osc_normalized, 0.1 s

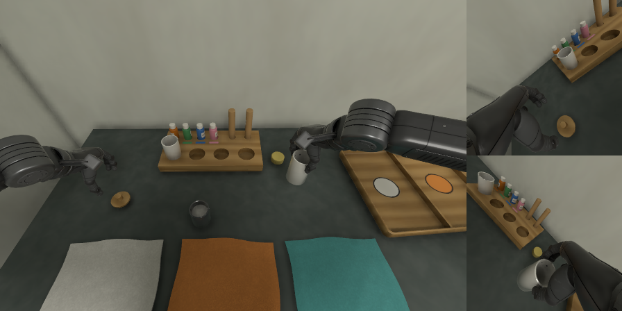R 468 -160 164, -1 0 -100, 95 30 -1, 48, tips 15 14 124, 25 77 125, 6 77 125, -10 42 56, -22 41 51. L 414 374 117, 0 0 -100, -100 -6 0, 68, tips 15 -6 124, 24 -88 125, 6 -88 125, -10 -40 66, -21 -39 59. Base. Head 3 46. Camera 89 5 590, 67 3 -74, 5 -100 0

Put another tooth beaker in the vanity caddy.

[0.048, 0.112, -0.004, -0.004, 0.000, 0.021, 0.32, 0.007, 0.005, -0.006, -0.007, -0.001, -0.001, 0.000, 0.000, 0.000, 0.000, 0.000, 0.000, 0.000, 0.000, 0.000, 0.000, 0.000, 0.000, 0.000, 0.000, 0.000, -0.40, 0.000, 0.000, 0.000, 0.000, 0.000, 0.000, 0.000, 0.000, 0.000, 0.000, 0.000, 0.000, 0.000, 0.000, 0.000, 0.000, 0.000, 0.000, 0.000, 0.000]
